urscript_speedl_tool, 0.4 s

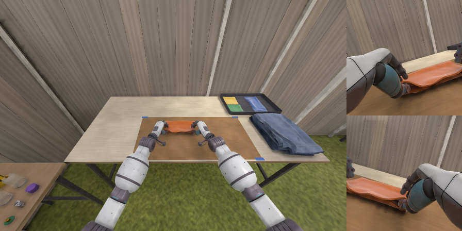R 164 707 626, -39 75 54, 0 -59 81, 15, tips 22 40 154, 30 76 155, 5 75 155. L -56 706 626, 39 74 54, 1 59 -81, 15, tips 22 -40 153, 29 -76 155, 6 -75 155. Base. Head 0 42. Camera 1550, 0 67 74, 100 0 0

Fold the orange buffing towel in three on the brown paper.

speedl(in_tool([0.005, -0.010, -0.018, 0.00, 0.00, 0.00]), a=5) # right
rq_move(225) # right
set_thumb([-0.002, 0.004, -0.001]) # right
set_index([0.000, 0.000, 0.000]) # right
set_middle([0.000, 0.000, 0.000]) # right
speedl(in_tool([0.005, 0.008, -0.018, 0.00, 0.00, 0.00]), a=5) # left
rq_move(225) # left
set_thumb([0.000, 0.000, 0.000]) # left
set_index([0.000, 0.000, 0.000]) # left
set_middle([0.000, 0.000, 0.000]) # left
set_base([0.000, 0.000, 0.000])
set_head([0.00, 0.00])
